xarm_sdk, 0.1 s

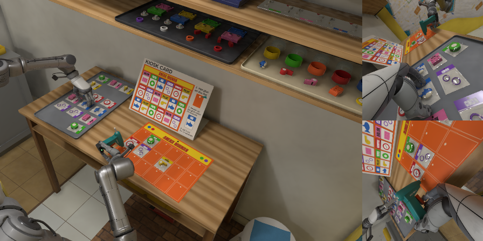R 549 55 88, -2 100 4, 44 4 -90, 42, tips 14 24 137, 27 100 138, 8 63 128, -15 63 126. L 692 452 22, 0 0 -100, -28 96 0, 54, tips 13 -16 134, 26 -86 136, 7 -86 135, -11 -44 71. Base. Camera 93 -716 1063, 58 45 -68, 68 -73 9
right.set_servo_cartesian([548.9, 55.1, 87.6, -87.4, -26.0, -0.3])
right.set_gripper_position(343)
right.move_thumb(13.9, 23.6, 137.1)
right.move_index(27.4, 99.8, 138.3)
right.move_middle(8.4, 63.4, 128.3)
right.move_ring(-15.2, 62.9, 126.2)
left.set_servo_cartesian([691.9, 452.1, 22.4, 179.9, 0.3, -163.9])
left.set_gripper_position(444)
left.move_thumb(12.8, -15.5, 134.0)
left.move_index(26.0, -86.1, 135.5)
left.move_middle(7.1, -85.8, 135.2)
left.move_ring(-11.0, -43.6, 71.0)
base.move(0.0, 0.0, 0.0)

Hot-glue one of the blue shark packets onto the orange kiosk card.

right.set_servo_cartesian([548.7, 55.1, 88.1, -87.4, -26.1, -0.2])
right.set_gripper_position(0)
right.move_thumb(21.8, 64.4, 125.6)
right.move_index(29.1, 79.6, 139.4)
right.move_middle(5.9, 49.1, 120.3)
right.move_ring(-12.4, 49.2, 119.7)
left.set_servo_cartesian([691.9, 452.2, 22.5, 179.9, 0.3, -163.9])
left.move_thumb(13.2, -15.5, 134.0)
left.move_index(26.0, -86.7, 135.5)
left.move_middle(7.1, -85.8, 135.1)
left.move_ring(-11.0, -43.7, 71.1)
base.move(-0.1, 0.1, 0.0)
